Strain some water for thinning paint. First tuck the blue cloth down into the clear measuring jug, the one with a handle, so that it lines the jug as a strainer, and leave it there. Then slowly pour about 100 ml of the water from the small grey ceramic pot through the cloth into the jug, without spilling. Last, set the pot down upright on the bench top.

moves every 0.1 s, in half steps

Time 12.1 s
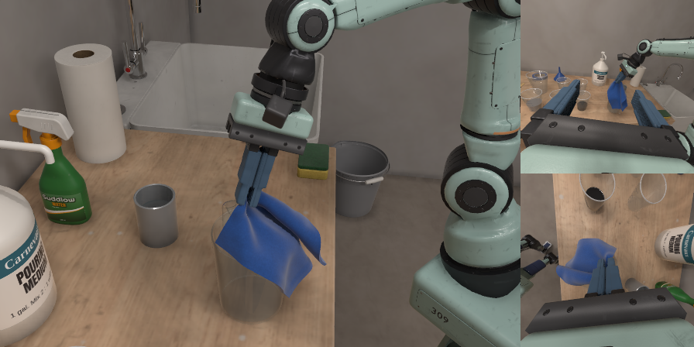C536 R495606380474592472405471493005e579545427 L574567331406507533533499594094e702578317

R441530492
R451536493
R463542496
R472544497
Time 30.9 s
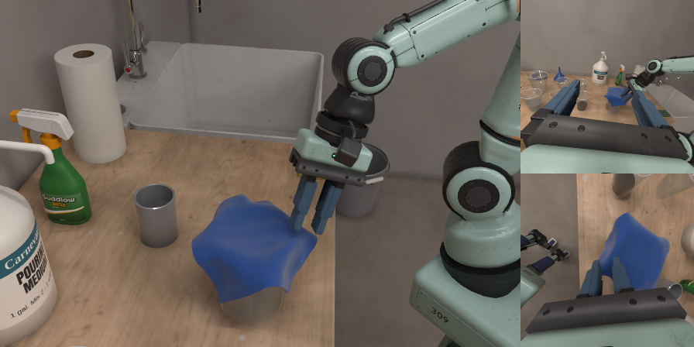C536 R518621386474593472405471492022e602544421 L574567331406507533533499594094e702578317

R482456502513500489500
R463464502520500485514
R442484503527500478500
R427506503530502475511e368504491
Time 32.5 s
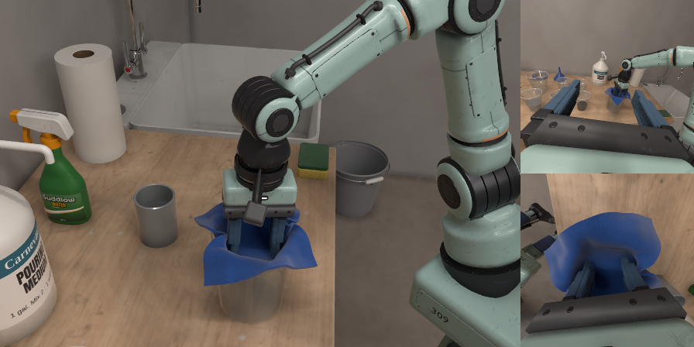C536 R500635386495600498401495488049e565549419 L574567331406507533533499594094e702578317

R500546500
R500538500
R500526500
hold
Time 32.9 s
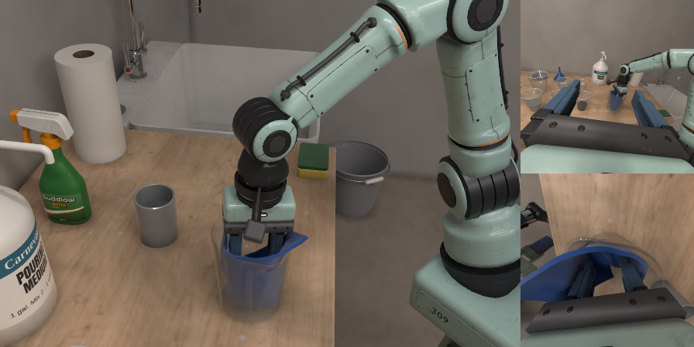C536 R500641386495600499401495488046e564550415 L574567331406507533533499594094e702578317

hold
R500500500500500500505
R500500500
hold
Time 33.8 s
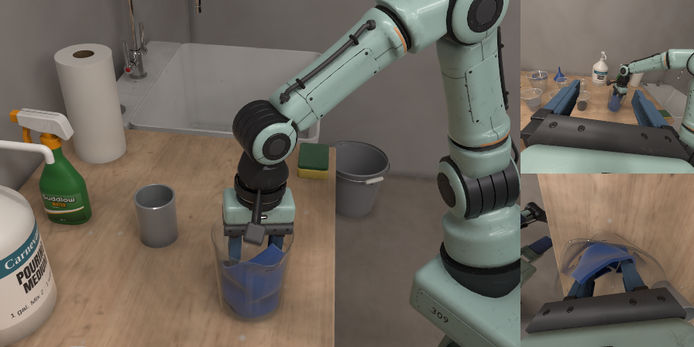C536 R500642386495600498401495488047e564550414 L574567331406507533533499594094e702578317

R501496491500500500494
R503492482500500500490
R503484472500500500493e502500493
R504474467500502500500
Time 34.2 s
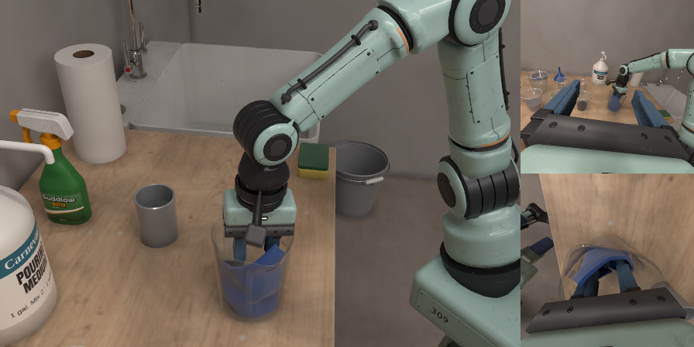C536 R500641384495600499401495488034e564550413 L574567331406507533533499594094e702578317

R502452474500508500500
R501432485500512500500
R501414496498516501500
R499410503498518501510e513492540
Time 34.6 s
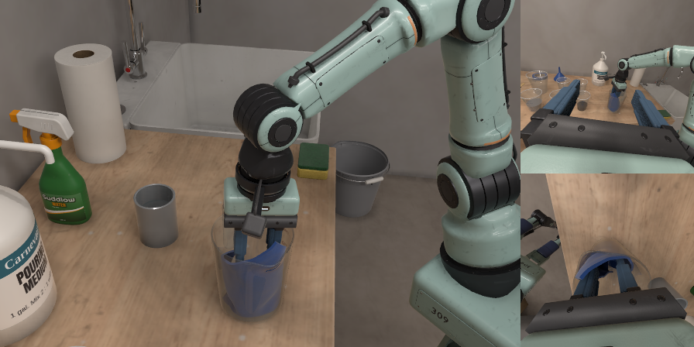C536 R501632381495600499400495493034e566549415 L574567331406507533533499594094e702578317

R491420516490518501500e505496559
R483436531484518503500e506498561
R473456547473518503511e518494542
R468472561466516505500
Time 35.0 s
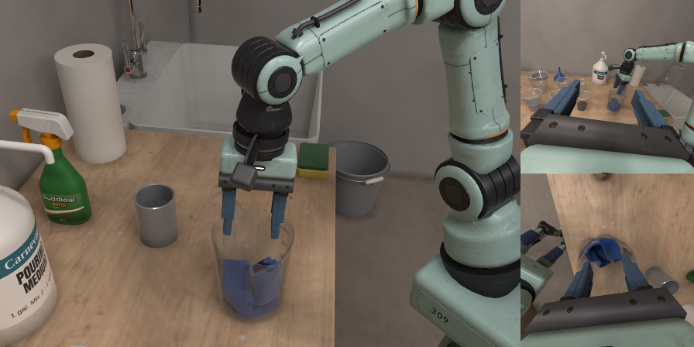C536 R499620384493599492400494504054e568548424 L574567331406507533533499594094e702578317

R461482572458516508510
R455488578455516511500
R452490584455516511510
R451492586455516511500
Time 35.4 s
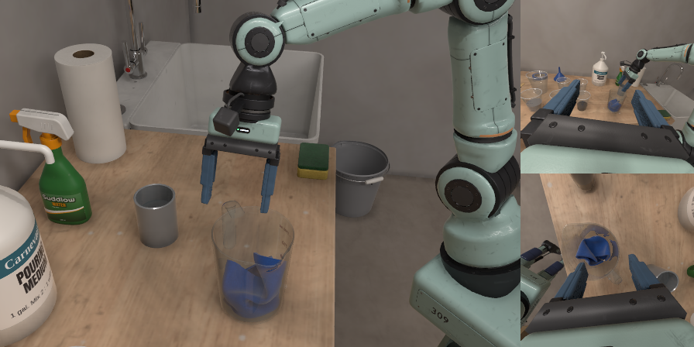C536 R492618396488595470401492514074e572547426 L574567331406507533533499594094e702578317

R451494586453514510509
R450500584453514510500
R449508582453514510506
R447518581455516511500
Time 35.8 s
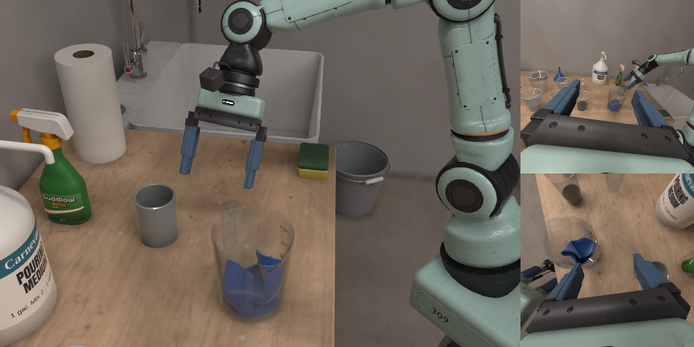C536 R484617409481583448403492523089e568549432 L574567331406507533533499594094e702578317

R445530582455516511504
R441542581455516511500
R438558580454514509500
R435572577454514509500
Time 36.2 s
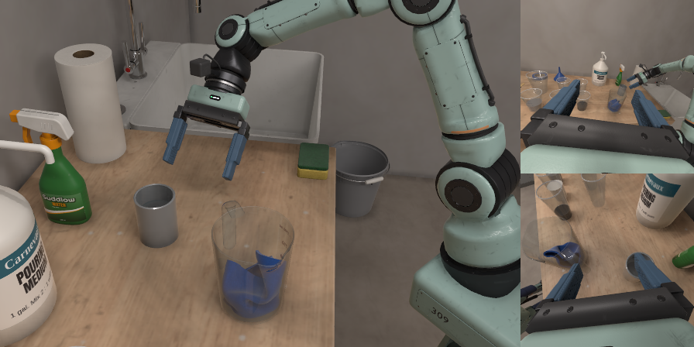C536 R475623421472567431406494533093e558555443 L574567331406507533533499594094e702578317

R438582573456514508500e431586601
R443584568461514509500
R449574557466512507500
R461556542475510506500
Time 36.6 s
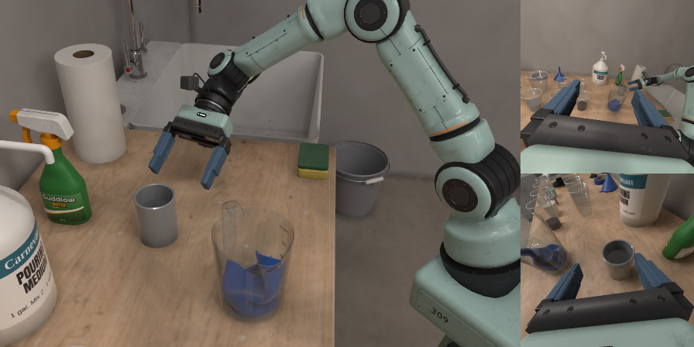C536 R466636432464549420409499540093e547569458 L574567331406507533533499594094e702578317

R475536525482506504500
R487518513
R496508506
hold
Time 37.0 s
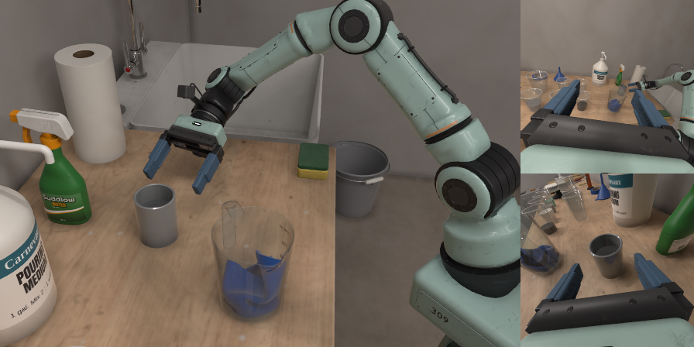C536 R462640436461542418410501543093e544575463 L574567331406507533533499594094e702578317

hold
hold
R497506491
R491516480
R485530461
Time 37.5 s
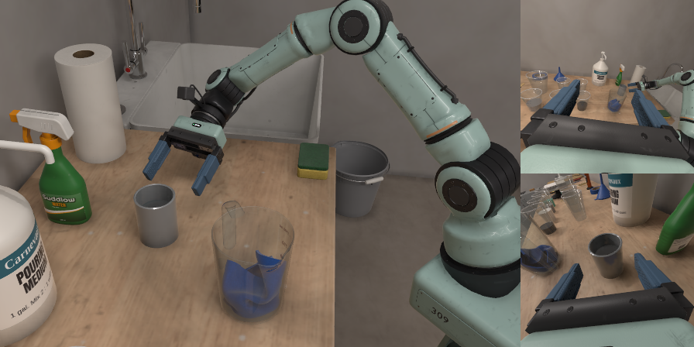C536 R462641435461542418410500543093e544575463 L574567331406507533533499594094e702578317

R478540448
R477544442
R477542444
R479536450
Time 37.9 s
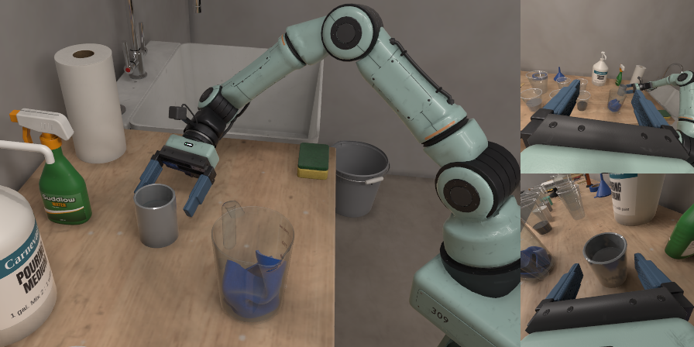C536 R459648427461542418410501543093e540579462 L574567331406507533533499594094e702578317

R480532454
R481526462
R485522467
R489514480
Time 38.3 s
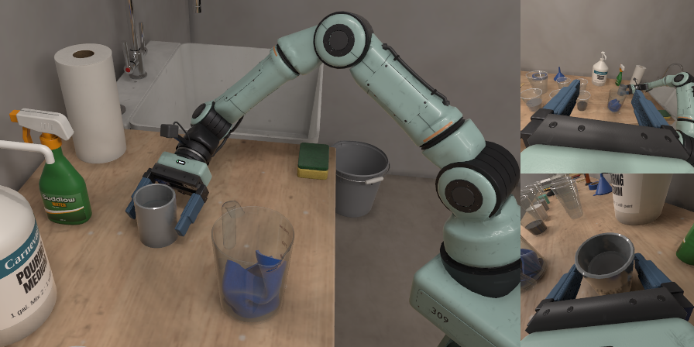C536 R456652420461542418410501543093e537582461 L574567331406507533533499594094e702578317

hold
R499502496
R499500498500500500460
R500500500500500500460
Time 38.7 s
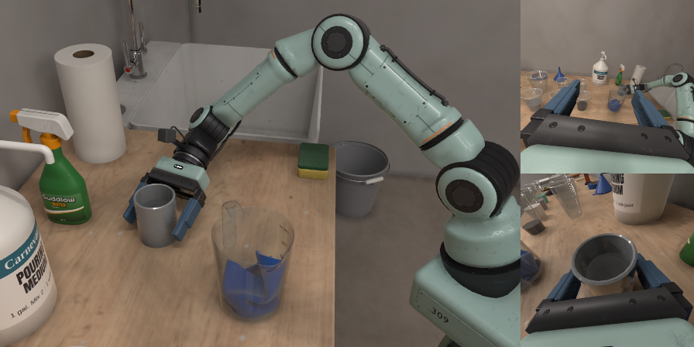C536 R455653419461542418410501543079e537582461 L574567331406507533533499594094e702578317

R500500500500500500460
R500500500501500502490
R500500500501500502490
R500500500501500502490
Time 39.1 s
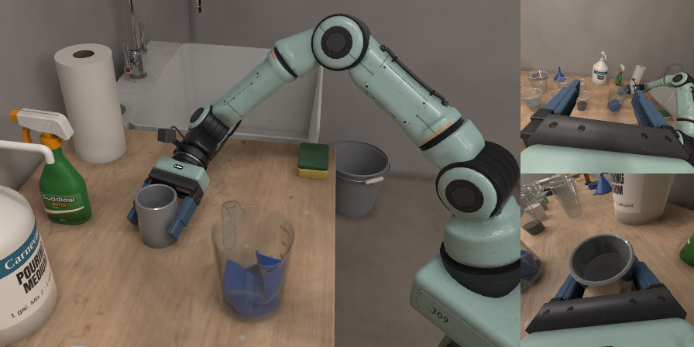C536 R455653418461542418410500543074e537582461 L574567331406507533533499594094e702578317

hold
hold
hold
hold
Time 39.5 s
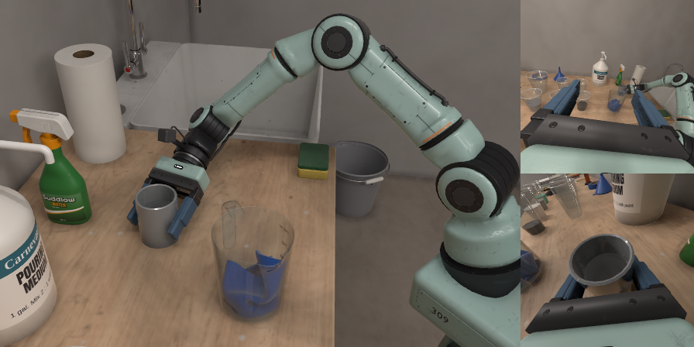C536 R455653418461542418410500543074e537582461 L574567331406507533533499594094e702578317

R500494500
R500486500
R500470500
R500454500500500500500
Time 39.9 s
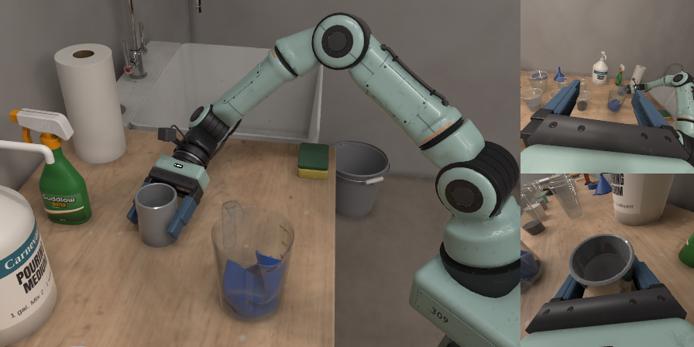C536 R455652419461542418410500543074e537581461 L574567331406507533533499594094e702578317

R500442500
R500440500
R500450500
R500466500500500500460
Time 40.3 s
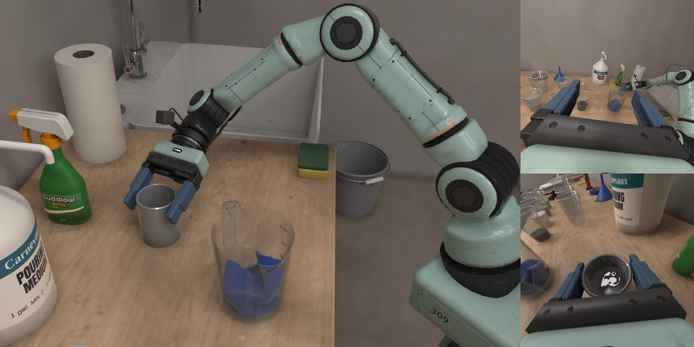C536 R455643418461542418410500543077e539576458 L574567331406507533533499594094e702578317

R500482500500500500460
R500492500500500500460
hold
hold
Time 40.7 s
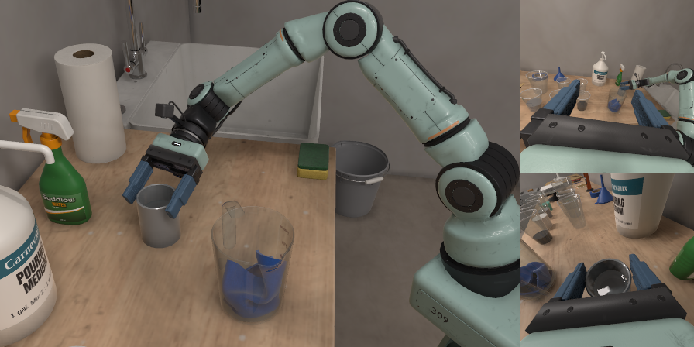C536 R455641418461542418410500543077e540575458 L574567331406507533533499594094e702578317

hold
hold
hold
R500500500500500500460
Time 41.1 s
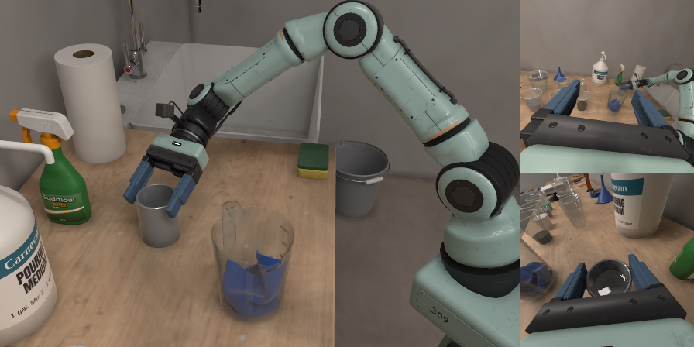C536 R455640418461542418410500543074e540575458 L574567331406507533533499594094e702578317

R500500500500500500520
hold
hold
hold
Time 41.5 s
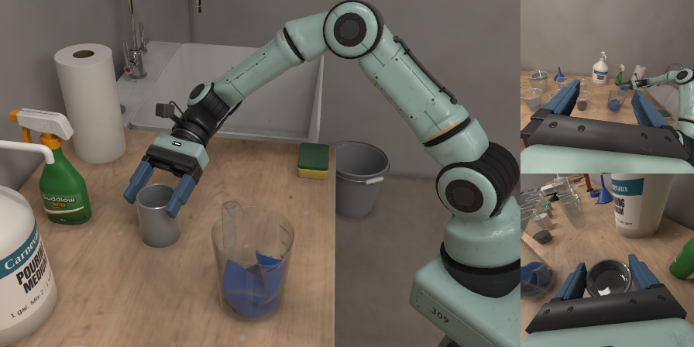C536 R455640418461542418410500543074e540575458 L574567331406507533533499594094e702578317

hold
hold
R500502500
R500508500
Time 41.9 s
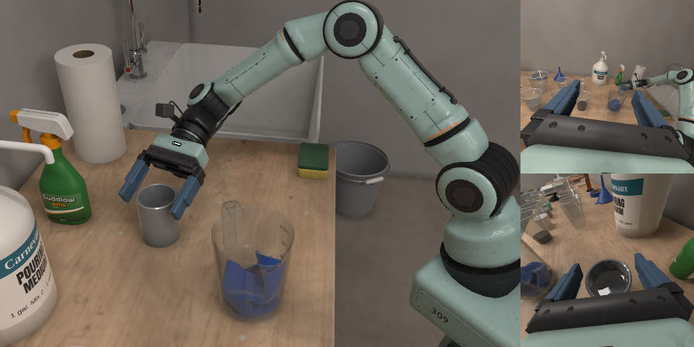C536 R455640418461542418410500543094e540575458 L574567331406507533533499594094e702578317

R500516500
R502528499
R502538499
R504546499
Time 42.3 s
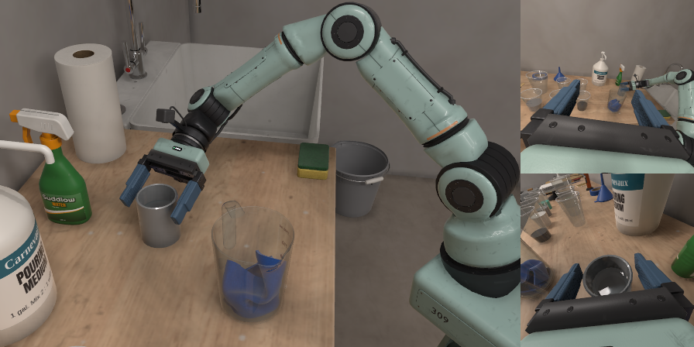C536 R455644418461542418410500543094e539577459 L574567331406507533533499594094e702578317

R504550501
R504546501
R503540501
R500526500
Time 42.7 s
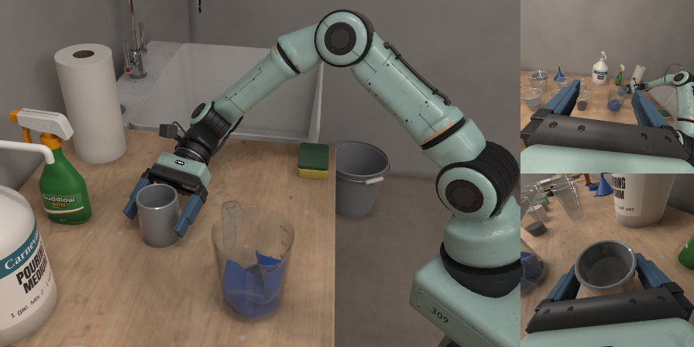C536 R456651418461542418410500543094e537581460 L574567331406507533533499594094e702578317

hold
R500506500
R500502500500500500460
R500500500500500500460
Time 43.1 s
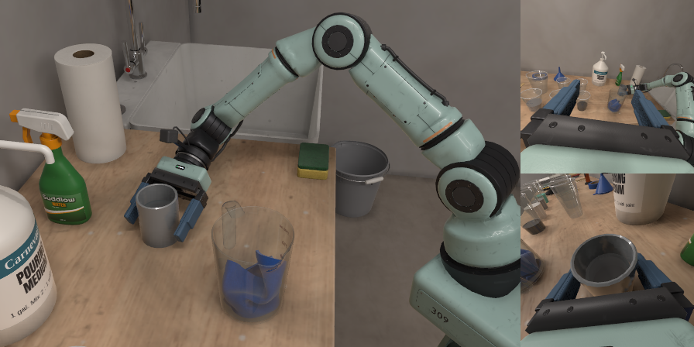C536 R456653418461542418410500543085e537582461 L574567331406507533533499594094e702578317

R500500500500500500460
R500500500500500500490
R500500500500500500490
R500500500500500500490
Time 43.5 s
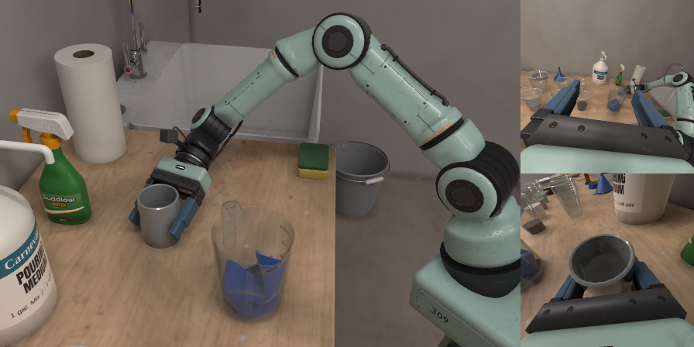C536 R456653418461542418410500543074e537582461 L574567331406507533533499594094e702578317

hold
hold
hold
hold
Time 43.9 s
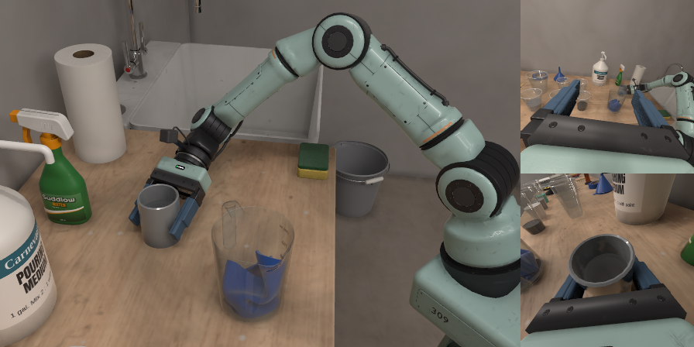C536 R456653418461542418410500543074e537582461 L574567331406507533533499594094e702578317

R500494500
R500486500
R500470500
R500452500
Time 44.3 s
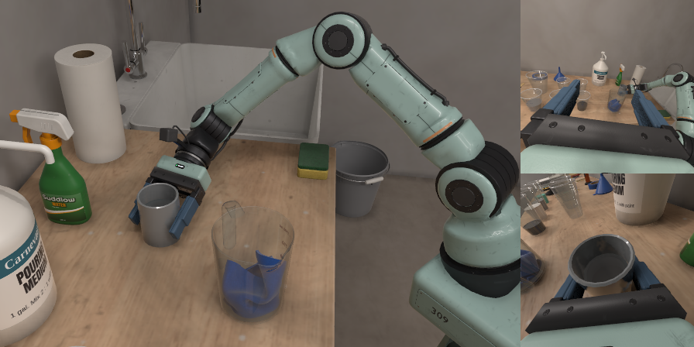C536 R456652418461542418410500543074e537581460 L573567331406507533533499594094e702578317

R500442500
R502438499
R500448500
R500462500
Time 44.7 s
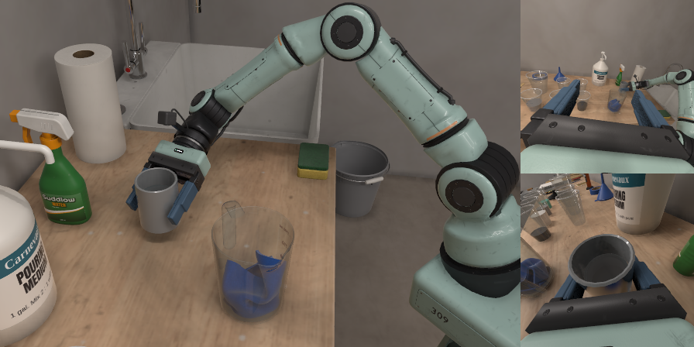C536 R456643418461542418410500543074e540576458 L574567331406507533533499594094e702578317

R500478500
hold
hold
hold
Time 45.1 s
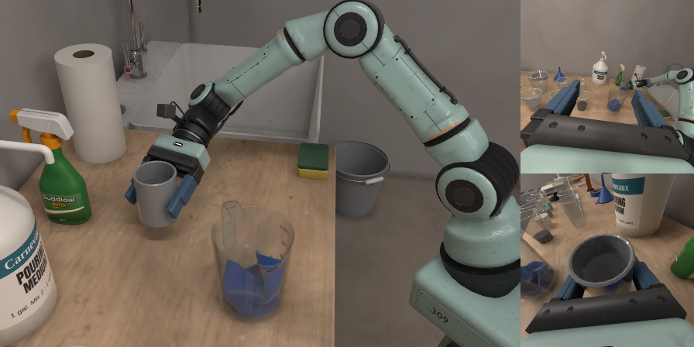C536 R456641418461542418410500543074e540575457 L574567331406507533533499594094e702578317

hold
R504494492501498502500
R509486484501494502500
R518472466502488506500
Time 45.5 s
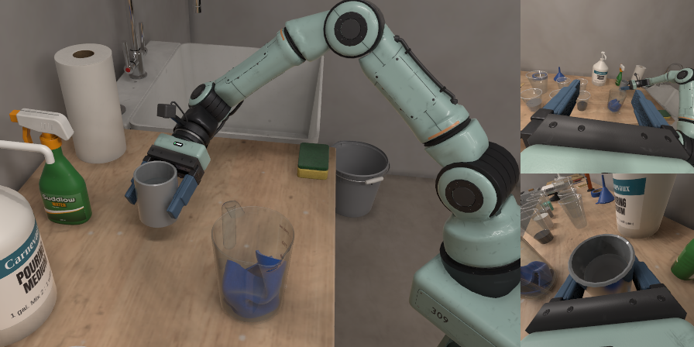C536 R456640418462542418409499542074e541574457 L574567331406507533533499594094e702578317

R525460449503482509500e515476487
R535446427503476514500
R542434412504470518500
R547426402504468518500
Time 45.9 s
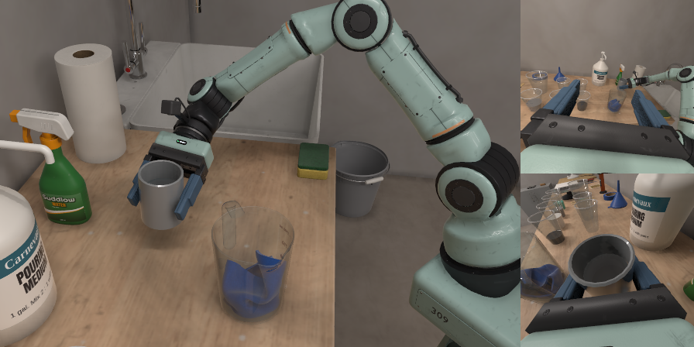C536 R461633408468541414405493532074e543570454 L574567331406507533533499594094e702578317

R550422399504466520500
R551424401505466521500
R551426405506466523500
R549434418506470530500
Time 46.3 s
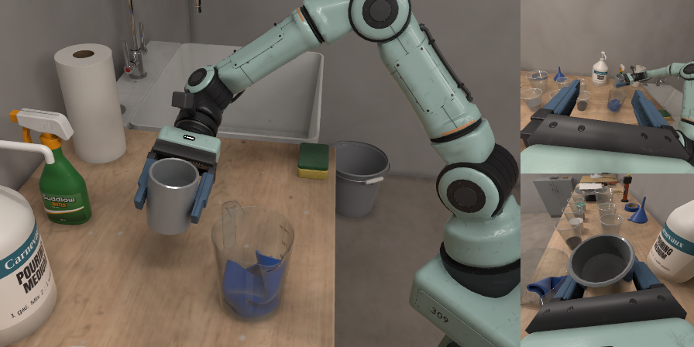C536 R469621392480540411403482514074e547564448 L574567331406507533533499594094e702578317

R547444432505476534500
R543458452503484539500
R540468468503490541500
R534476480501494542500
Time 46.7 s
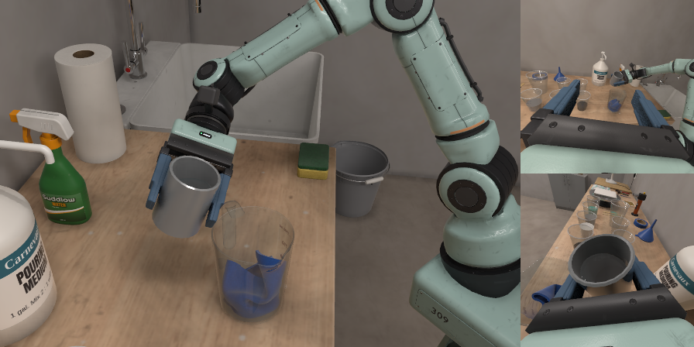C536 R475614384483539410406465503074e553558443 L574567331406507533533499594094e702578317

R530480490501496542500
R528484495501498542500
R525488498501498540500
R521492499502500531500
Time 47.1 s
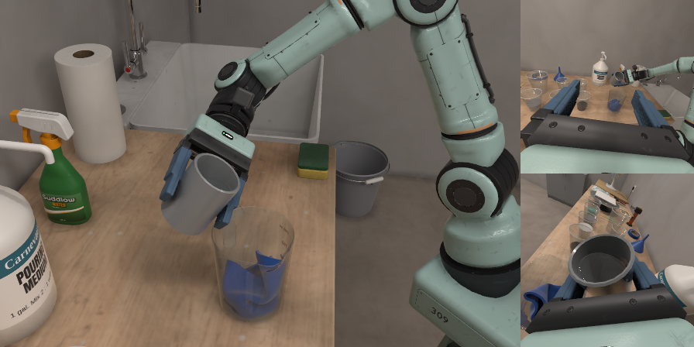C536 R480611382475534409418442501074e560553438 L574567331406507533533499594094e702578317

R515494499501500523500
R508494499500500513500
R504496501
hold
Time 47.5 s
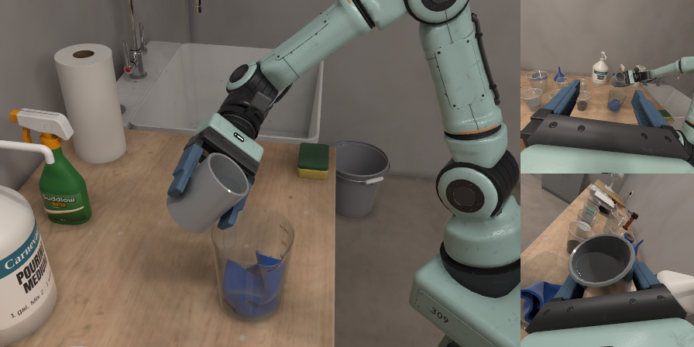C536 R482610382472532409424434500074e562552437 L574567331406507533533499594094e702578317

hold
hold
hold
R500498500501500502500
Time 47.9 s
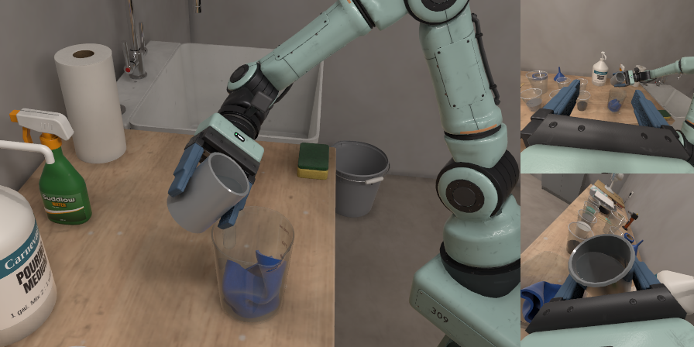C536 R482610382472532409425434500074e562552437 L574567331406507533533499594094e702578317

hold
hold
hold
hold
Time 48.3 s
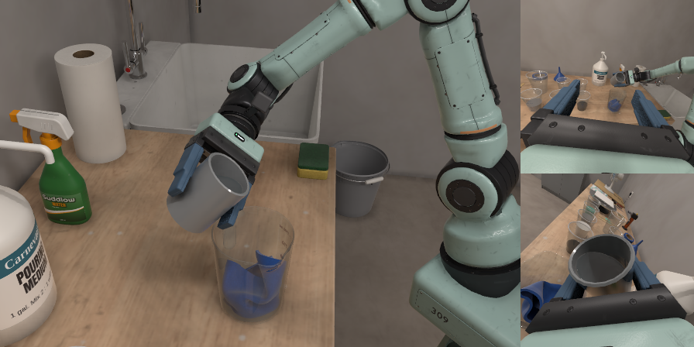C536 R482610382472532410425434500074e562552437 L574567331406507533533499594094e702578317

hold
hold
hold
hold
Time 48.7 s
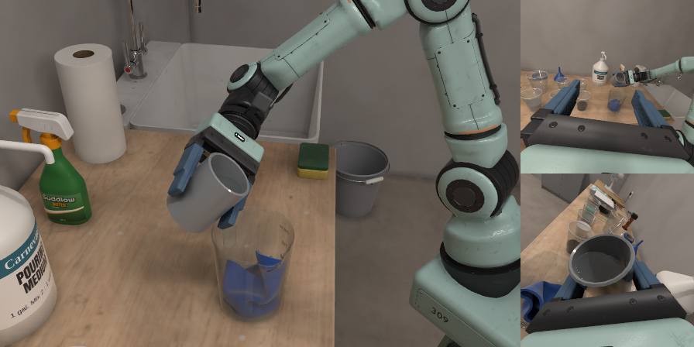C536 R482610382472532410425434500074e562552437 L574567331406507533533499594094e702578317

R500500500500500506500
R500502500500500513500
R498502501499500517500
R498504501500500519500
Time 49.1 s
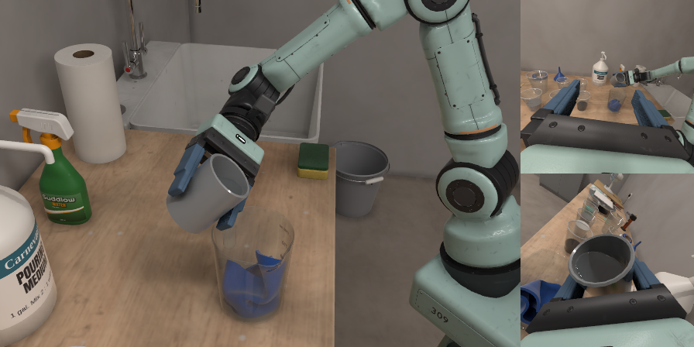C536 R482611382470530409428430500074e562552437 L574567331406507533533499594094e702578317

R498504501500500519500
R498504501501500521500
R498502501501500521500
R500500500501500521500
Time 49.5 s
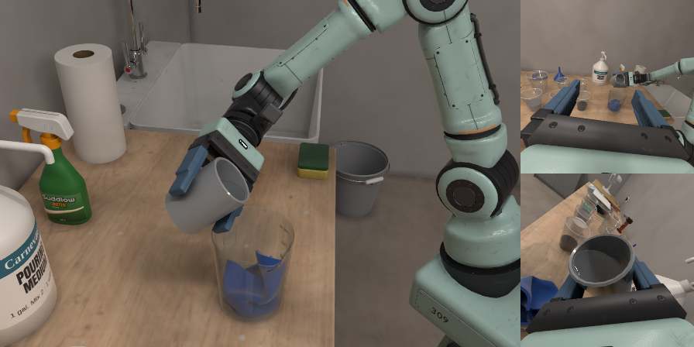C536 R482612382467527409436423500074e562552437 L574567331406507533533499594094e702578317

R500496500501500521500
R500494500500500519500
R500494500499500515500
R502496499499500511500
